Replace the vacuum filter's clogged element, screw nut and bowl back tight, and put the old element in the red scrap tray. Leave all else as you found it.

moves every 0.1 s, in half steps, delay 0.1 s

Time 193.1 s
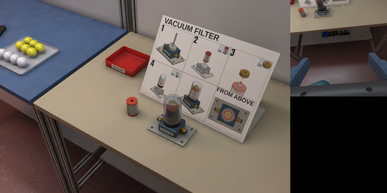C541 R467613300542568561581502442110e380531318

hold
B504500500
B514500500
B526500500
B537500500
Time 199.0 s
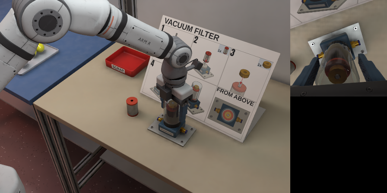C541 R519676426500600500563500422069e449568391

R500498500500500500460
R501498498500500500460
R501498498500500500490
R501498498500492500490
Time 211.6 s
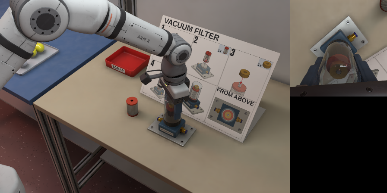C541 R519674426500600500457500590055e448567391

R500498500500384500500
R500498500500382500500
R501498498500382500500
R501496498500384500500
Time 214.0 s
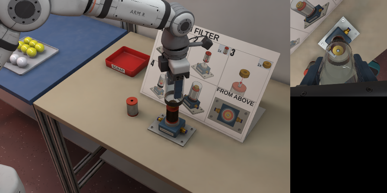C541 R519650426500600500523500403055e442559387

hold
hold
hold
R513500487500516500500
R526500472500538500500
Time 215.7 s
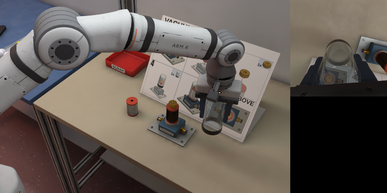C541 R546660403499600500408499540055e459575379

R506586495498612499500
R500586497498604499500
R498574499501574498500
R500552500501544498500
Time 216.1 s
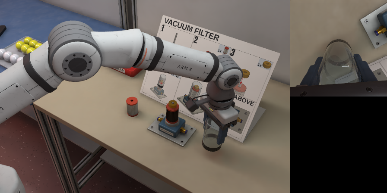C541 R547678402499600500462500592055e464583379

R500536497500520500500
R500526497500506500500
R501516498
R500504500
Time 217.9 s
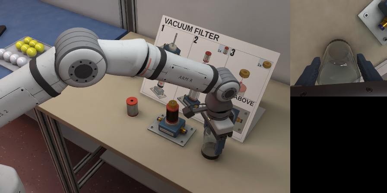C541 R547685402500600500474500597067e466587380

R499444502500548500500
R502418501500578500500
R500408500500600500500
R494416501500608500500
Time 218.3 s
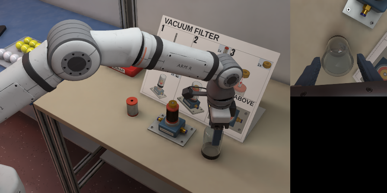C541 R547672402500600500516500599067e464582379

R484434511500612500500
R470452525500612500500
R454468540500612500500
R442480551502612501500
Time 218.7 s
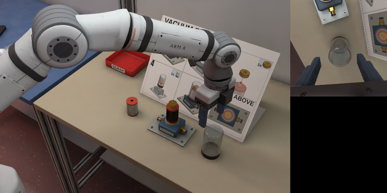C541 R543660405500600500582500558067e459574379

R432488558502612501500
R425492563500612500500
R422498564500612500500
R428510563500612500500
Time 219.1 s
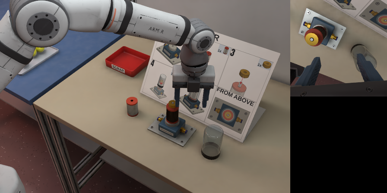C541 R528657418501600500598499481067e450565384

R449526549500600500500
R474538528500580500500
R491540508502552501500
R497534500502524501500
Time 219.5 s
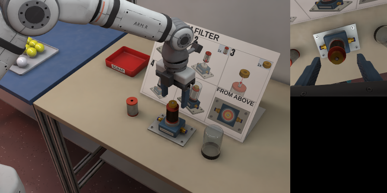C541 R519663426501600500567499426067e445562389

R498522499
R500510500
hold
hold
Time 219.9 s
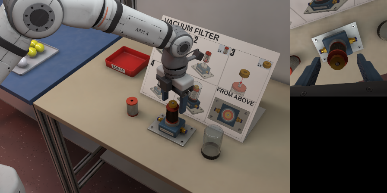C541 R519667426500600500562500422067e446564390

hold
R500498500500500500460
R500498500500500500460
R500500500500500500460
R498500499500500500460
R498500499500500500460
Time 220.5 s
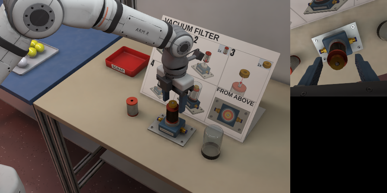C541 R519667426500600500562500422056e446564389

R500500500500500500460
R500500500500500500462
hold
hold
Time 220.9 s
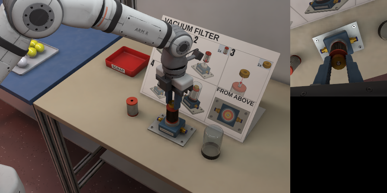C541 R518667427500600500562500422025e446564390

hold
R502500497500472500500
R501500498500426500500
R501500498500390500500
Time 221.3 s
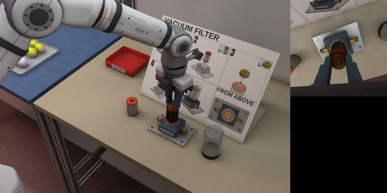C541 R518667427500600500567500426025e446564390

R501500498500376500500
R501500498500372500500
R501500498500372500500
R501500498500374500500
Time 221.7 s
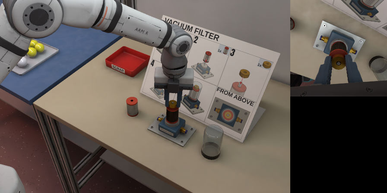C541 R518667426500600500600500500024e446564390

R501500498501374498500
R502500501501372498500
R502500501500372500500
R502500501500374500500
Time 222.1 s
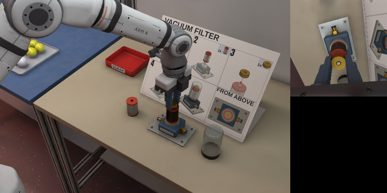C541 R518667426500600500563500578024e446564390

R502500501500374500500
R502500501500374500500
R503498502500372500500
R503498502500372500500
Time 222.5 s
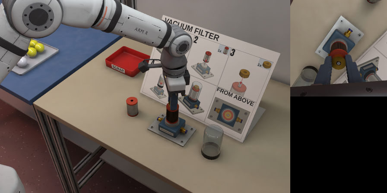C541 R518667426499600500478500598024e446564390

R503498502501374498500
R503498502501374498500
R503498502500374500500
R503498502500372500500
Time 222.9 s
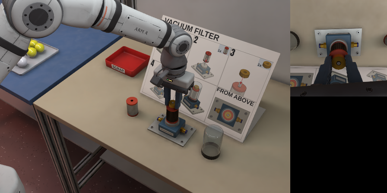C541 R518667426500600500410500544024e446564390

R502498504500372500500
R500498503502374501500
R500498503502374501500
R500498503500372500500
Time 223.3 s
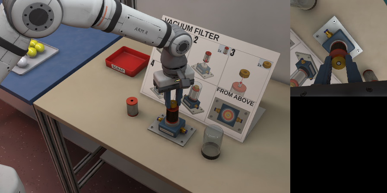C541 R519667426500600499410500457024e446564390

R500498503500374500500
R500498503500374500500
R499498504500374500500
R499498504500400500500
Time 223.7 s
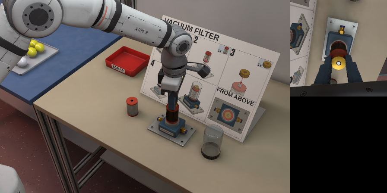C541 R519667426500600499478499402024e446564390

R499498504500448500500
hold
hold
hold
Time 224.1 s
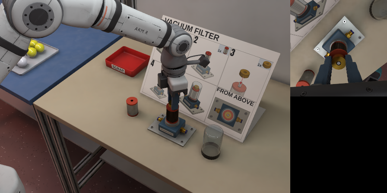C541 R519667427500600499523499403024e446564390

R500498503500506500514
R499498502500520500510
R499500502500556500500
R499500502500594500500
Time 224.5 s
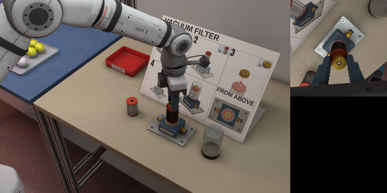C541 R518667427500600499514499401034e446564390

R500500500500614500500
R500500500500616500500
R498500499500616500500
R500500500500618500500
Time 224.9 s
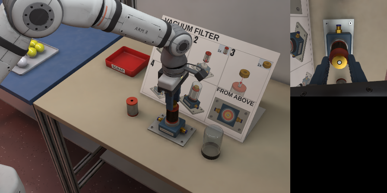C541 R519667427500600499439499421034e446564390

R500500500500618500500
R500500500500616500500
R500500500500616500500
R500500500500616500500
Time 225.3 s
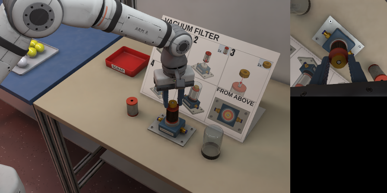C541 R519667427500600500400500493034e446564390

R500500500500618500500
R500500500500618500500
R498500499500616500500
R498500499500616500500
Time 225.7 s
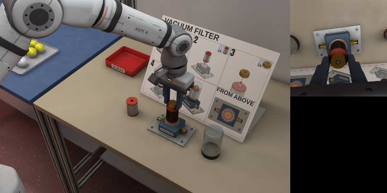C541 R519667427500600500428500570034e446564390

R498500499500616500500
R500500500500616500500
R501498498500618500500
R501498498500618500500
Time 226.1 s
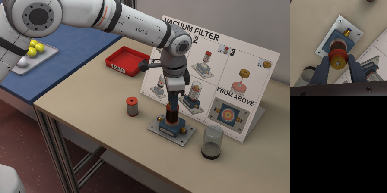C541 R518667427500600500503500600034e446564390

R500498500500616500500
R500500500500616500500
R500500500500616500500
R500500500500618500500
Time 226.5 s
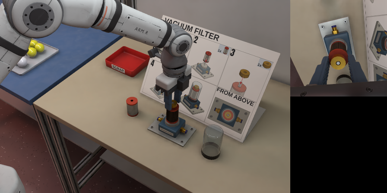C541 R518667426500600500576500565034e446564390

R500500500500618500500
R500500500500616500500
R500500500501616498500
R500500500501610498500
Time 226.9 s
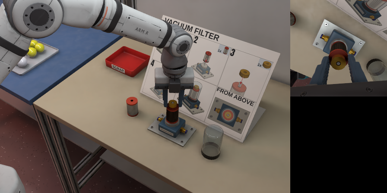C541 R518667427500600500599500486034e446564390

R498500499500570500500
R500500500500528500500
hold
hold
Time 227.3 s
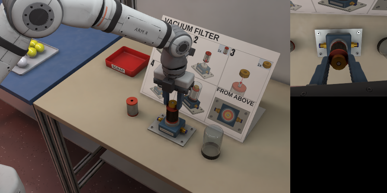C541 R518667427500600500585500447034e446564390

R498498499500498500466
hold
hold
R500500500
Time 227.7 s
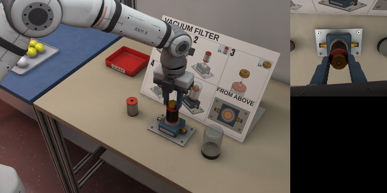C541 R518667426500600500585500447029e446564390

hold
hold
R499500502500492500500
R500500500500454500500
